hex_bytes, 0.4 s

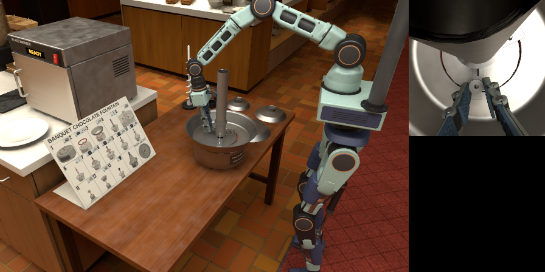R 28 782 1288, 22 97 -6, -28 0 -96, 24. Base. Camera 923, 1 54 84, 100 -1 0

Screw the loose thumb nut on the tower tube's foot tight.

8097E08036C97FCD26E29800800800
